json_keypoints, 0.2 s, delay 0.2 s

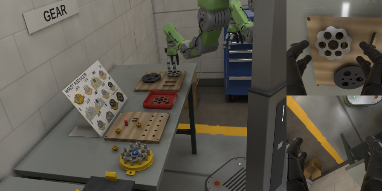R 376 -373 144, 0 0 -100, 0 100 0, 126, tips 18 -74 147, 18 74 147, -18 74 147, -18 -74 147. L 592 2 66, 0 0 -100, -58 82 0, 106, tips 19 61 147, 18 -61 147, -18 -61 146, -18 61 147. Base. Camera -744 1220 761, 74 -51 -44, -62 -77 -14
{"right": {"points": [376.3, -372.8, 263.9, 376.2, -445.7, 143.8, 376.3, -299.6, 144.0], "thumb": [18.4, -73.8, 146.7], "index": [18.4, 73.7, 146.7], "middle": [-18.4, 73.7, 146.7], "ring": [-18.4, -73.7, 146.7]}, "left": {"points": [592.4, 1.7, 186.2, 555.9, 53.0, 66.3, 628.4, -49.6, 66.1], "thumb": [18.6, 60.5, 147.2], "index": [18.4, -61.1, 146.7], "middle": [-18.4, -60.7, 146.4], "ring": [-18.4, 60.8, 146.9]}, "base": [0.0, 0.0, 0.000]}

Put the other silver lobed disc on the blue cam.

{"right": {"points": [376.9, -373.3, 263.5, 376.7, -446.3, 143.5, 376.8, -300.2, 143.6]}, "left": {"points": [593.6, 3.7, 185.1, 557.4, 54.8, 65.2, 629.5, -47.6, 65.1], "thumb": [18.6, 60.6, 147.1], "index": [18.4, -60.5, 146.8], "middle": [-18.4, -61.4, 146.7], "ring": [-18.4, 60.6, 146.8]}}
